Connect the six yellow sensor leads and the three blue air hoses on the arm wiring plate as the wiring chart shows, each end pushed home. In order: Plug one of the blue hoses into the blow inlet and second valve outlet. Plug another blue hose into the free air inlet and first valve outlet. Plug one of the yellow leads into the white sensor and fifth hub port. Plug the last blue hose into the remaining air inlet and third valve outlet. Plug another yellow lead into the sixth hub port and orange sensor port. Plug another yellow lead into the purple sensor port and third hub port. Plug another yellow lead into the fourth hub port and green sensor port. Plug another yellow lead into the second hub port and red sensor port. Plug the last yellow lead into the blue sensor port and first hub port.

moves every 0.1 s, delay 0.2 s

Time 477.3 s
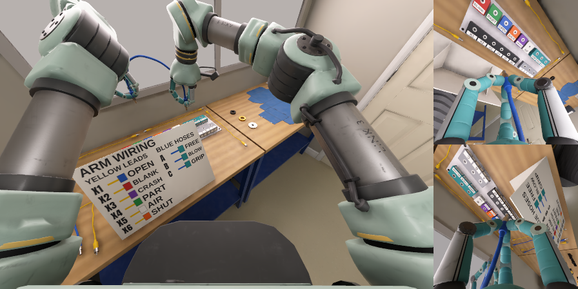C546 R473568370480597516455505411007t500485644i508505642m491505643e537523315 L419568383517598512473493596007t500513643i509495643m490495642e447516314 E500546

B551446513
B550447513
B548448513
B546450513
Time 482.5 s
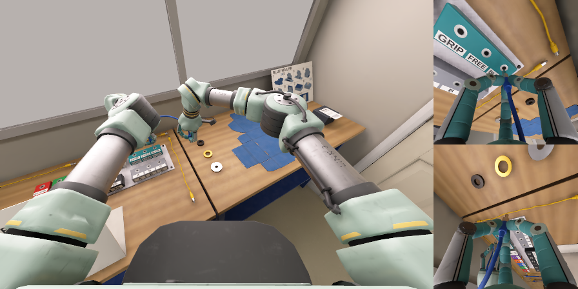C546 R471614370481597515456505411007t500485644i508504642m491504643e543551323 L417633383517598512472493596007t500513643i509495643m490495642e451554324 E500546

Rt500527481i479480478m519481483
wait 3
R501498499
L501497499
hold
Lt500474481i477519479
R502498499
hold
hold
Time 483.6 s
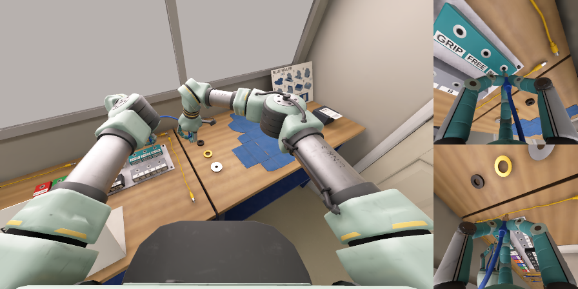C546 R471614370480597515456505410007t500485644i509504642m491504643e542552323 L416633383517598512472493596007t500513643i509495643m490495642e451554324 E500546

L502500498
L502502499499500500500
L503505499
L502506499
L502508499499500500500
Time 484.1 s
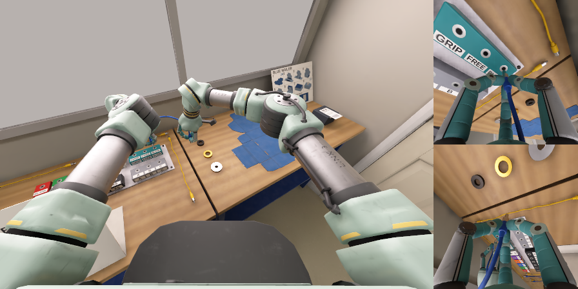C546 R471614370480597515456505411007t500485644i509504642m491504643e542552323 L417634383517598511472494596007t500513643i509495643m490495642e451554324 E500546

L502509499
L501510498
L501511498
R501498498 L501511498
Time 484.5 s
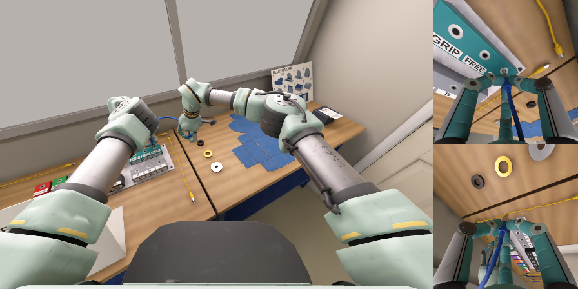C546 R471614370480597515456505411007t500485644i509504642m491504643e542552323 L417637383517598510472495596007t500513643i509495643m490495642e449557324 E500546

L502514498t500475482m524519478
L501515498
L501513498
hold
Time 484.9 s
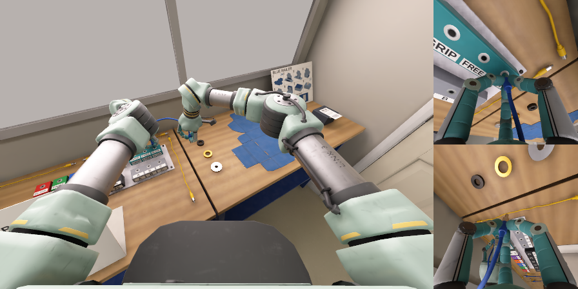C546 R471613370480597515456505411007t500485644i509504642m491504643e542552324 L417640384517598511472494596007t500513643i509495642m490495642e448559325 E500546

Lt500477485i472515476m527515477
L501504498
L501500498
L502497498
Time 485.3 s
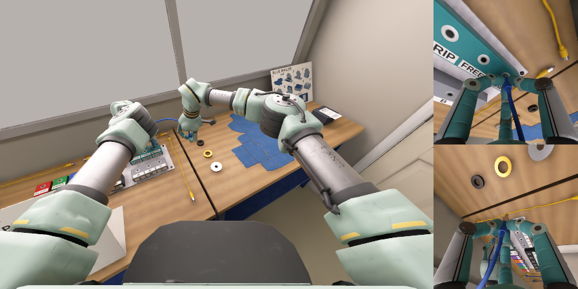C546 R471613371480597515456505411007t500485644i509504642m491504643e542552324 L416641384517598511472494596007t500513643i509495642m491495642e448560325 E500546

L502496498e497498500
Le496498500
L501496498
hold
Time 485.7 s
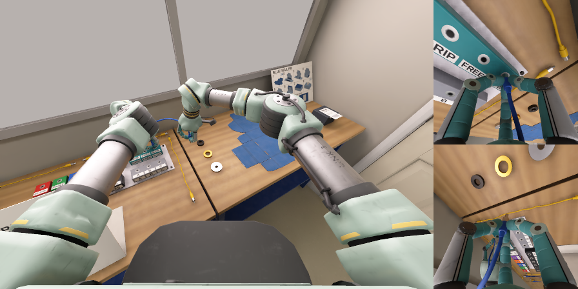C546 R471614370481597515456505411007t500485644i509504642m491504643e542552323 L417641383517598510472495596007t500513643i509494642m491494642e449559324 E500546

L501496498
hold
hold
Lt500482490i478513483m521513484
Lt500494497i492505495m508505495
